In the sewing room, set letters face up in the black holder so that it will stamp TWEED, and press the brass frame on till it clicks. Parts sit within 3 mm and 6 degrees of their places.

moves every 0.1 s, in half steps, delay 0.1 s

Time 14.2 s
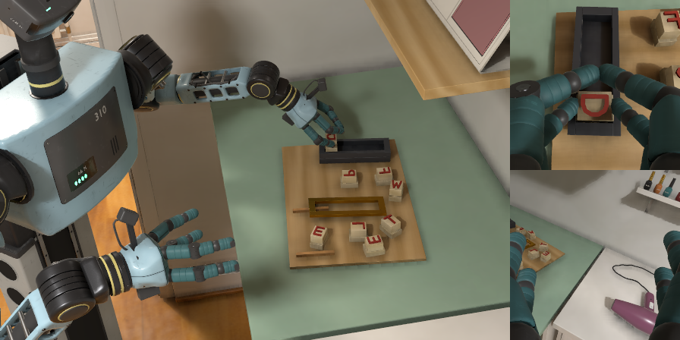C537 R464693463587507548548473416111t519434631i519566631m481566631r481434631e363743447 L522763626572569498496500400000t519509627i519496624m481479631r481521631e408735641

L494510502
L496508502
Li500502499
Lt500504501i500496502m500515494r500485494
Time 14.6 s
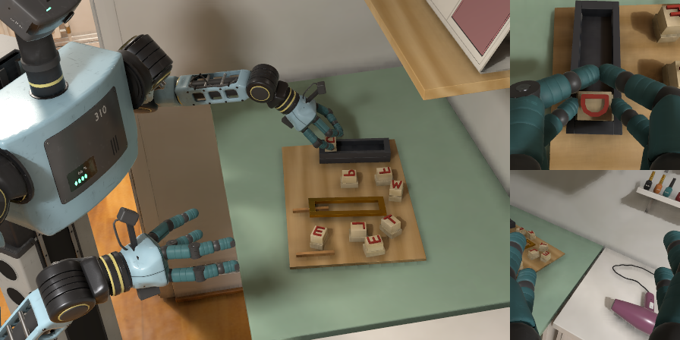C537 R464693463587507548548473416111t519434631i519566631m481566631r481434631e363743447 L522765626572569497496500400000t519509627i519496624m481479631r481521631e407736641

L498498500t500513504i500484506m500502499r500498499
Lt500519504i500476506m500493500r500507500
Li500479504m500492500r500508500
Lm500492501r500508501
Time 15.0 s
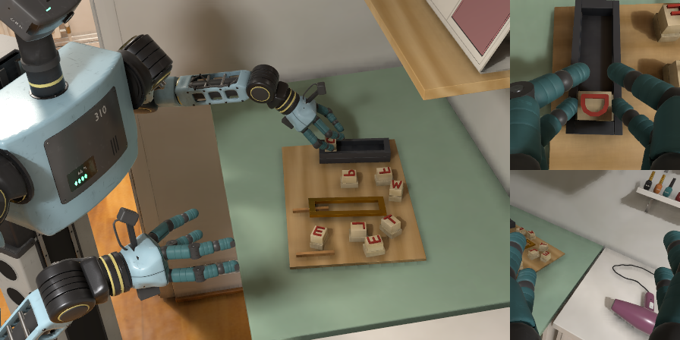C537 R464693463587507548548473416111t519434631i519566631m481566631r481434631e363743447 L522765626572570497496500400021t519521630i519484629m481477631r481523631e407736641

Lm500496501r500504501
Lm500499500r500501500
hold
L498486500
L498466500498502500500
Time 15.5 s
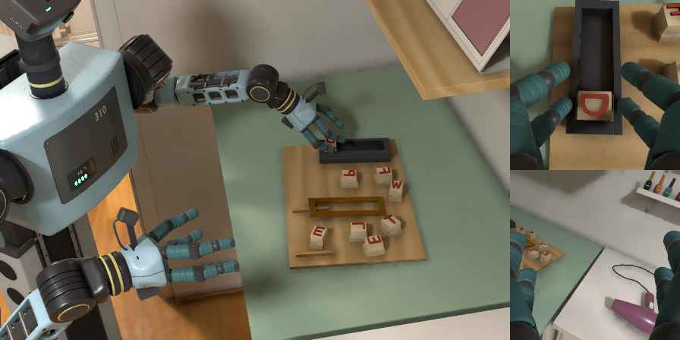C537 R464693463587507548548473416111t519434631i519566631m481566631r481434631e363743447 L522765626572569497496500400042t519529631i519471631m481470631r481529631e407736641

L496450488498516500500e507472526
L493446470500540502500e511458538
L492456450502568504500e519466535
L488474432502590506500e533470531
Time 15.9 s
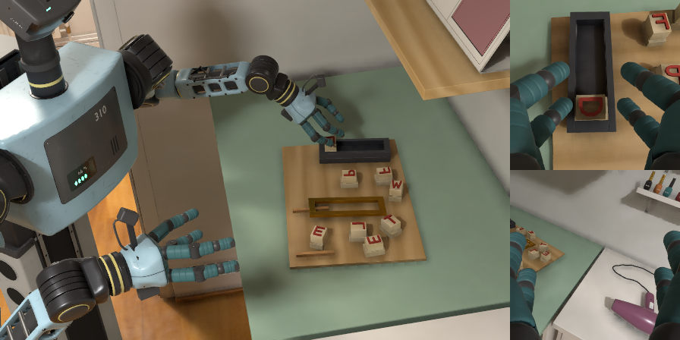C537 R464693463587507548548473416111t519434631i519566631m481566631r481434631e363743447 L521759624571570491488500401042t519529631i519471631m481471631r481529631e408732644

L487488419502606506500
L487496413502614504500
L485500411502616504500
L483500411504616504500
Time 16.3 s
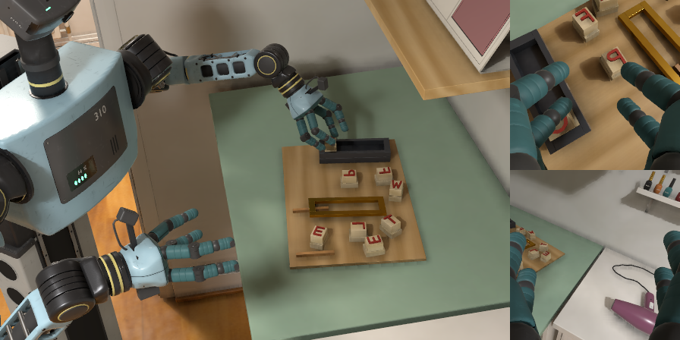C537 R464692463587507548548473416111t519434631i519566631m481566631r481434631e363743447 L519756611554573458438500421042t519529631i519471631m481470631r481529631e415727649

L481500411504616502500
L481500411506618502500
L479500411506618500500
L479500411506618500500e652410489
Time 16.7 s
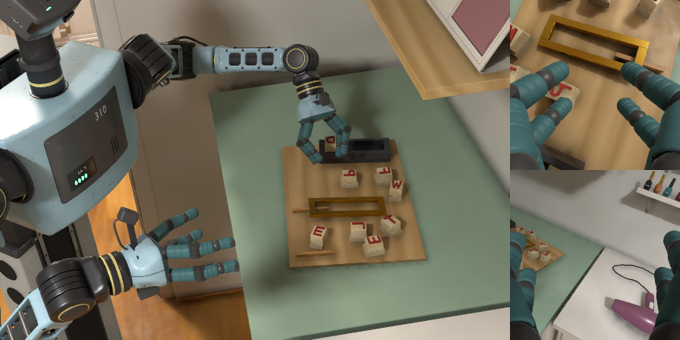C537 R464692463587507548548473416111t519434631i519566631m481566631r481434631e363743447 L516757595516575436403500476042t519529631i519471631m481470631r481529631e434722653

L481500423506606498500
L484500443506586498500e613414472
L487500464504568496500e579472461
L489498468504558496500e558524450
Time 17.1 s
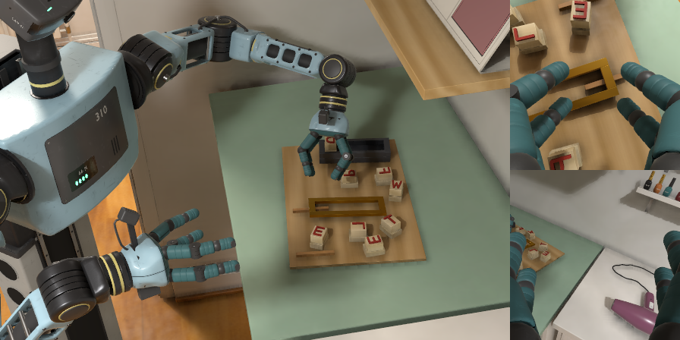C537 R464693463588507548548473416111t519434631i519566631m481566631r481434631e363743447 L512758581477577441407500537042t519529631i519471631m481470631r481529631e458707650

L487500460504564496500
L484502441504582496500
L483502425504600494500e580564379
L481500415504610492500e587530373
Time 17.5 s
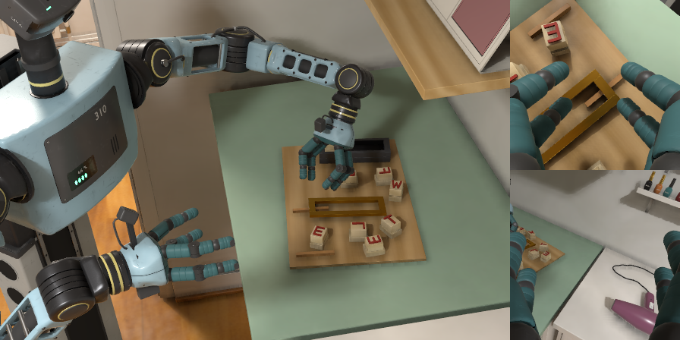C537 R464692463587507548548473416111t519434631i519566631m481566631r481434631e363743447 L510758576458579455427500568042t519529631i519471631m481470631r481529631e467714640

L481498415504614490500e584494377
L481498421504612490500e576470385
L484498429502604490500e564460394
L486498439500590492500e549458408
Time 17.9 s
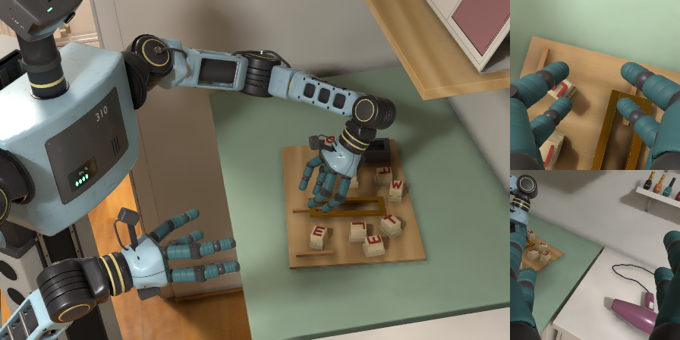C537 R464693463588507548548473416111t519434631i519566631m481566631r481434631e363743447 L507759563443581489482501598042t519529631i519471631m481470631r481529631e481716620

L490500452500574494500e535462425
L491500464500556496500e524468443
L493500476500540496500e515476461
hold
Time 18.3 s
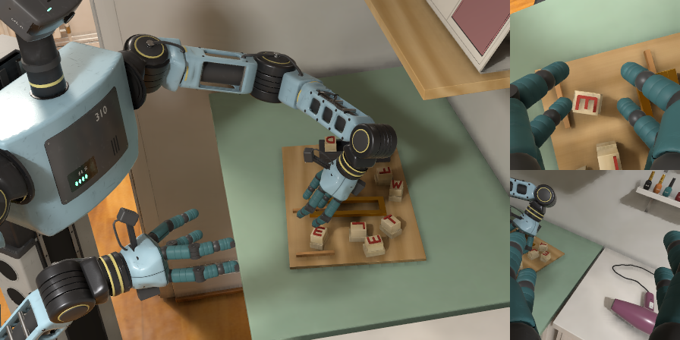C537 R464693463587507548548473416111t519434631i519566631m481566631r481434631e363743447 L505759554447583516528500596042t519529631i519471631m481470631r481529631e488710607

hold
hold
hold
hold
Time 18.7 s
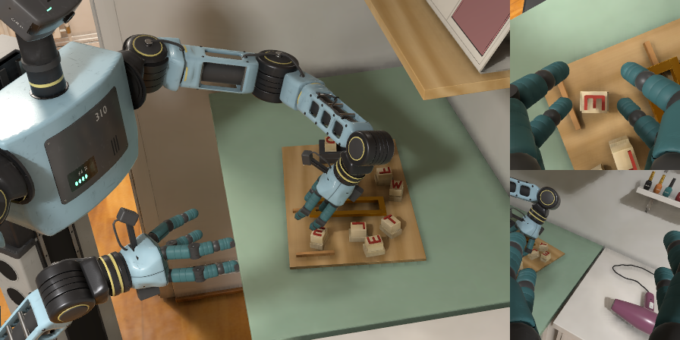C537 R464693463587507548548473416111t519434631i519566631m481566631r481434631e363743447 L505759553449584521537500593042t519529631i519471631m481470631r481529631e489708604

L498516500e500498498
L500534500e502494494
L500548500e502496490
L500548500m500501500r500499500e502496490
L498540500t500496499i500507499m500508499r500493499e500500492
